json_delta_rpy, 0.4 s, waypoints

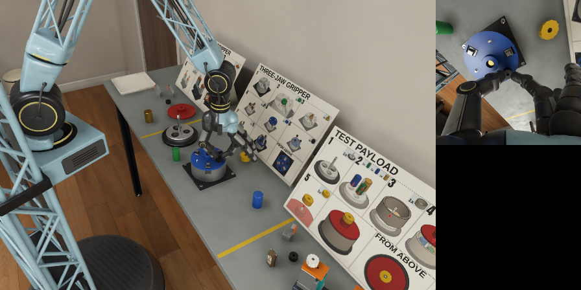R 425 -371 103, 0 0 -100, 61 -79 0, 9, tips 0 -18 175, 30 114 165, 0 15 177, -30 114 166. Camera -240 -891 784, 62 49 -61, 63 -78 0

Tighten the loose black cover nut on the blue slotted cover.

{"arm": {"position": {"x": -1.7, "y": 1.1, "z": -3.3}, "rotation": {"roll": 0.0, "pitch": 0.0, "yaw": -48.9}, "grip": 0.00, "thumb": {"thumb_x": 0.0, "thumb_y": 1.1, "thumb_z": -0.9}, "index": {"index_x": 0.0, "index_y": -0.8, "index_z": 1.1}, "middle": {"middle_x": 0.0, "middle_y": -4.5, "middle_z": -1.3}, "ring": {"ring_x": 0.0, "ring_y": -0.3, "ring_z": 0.2}}}
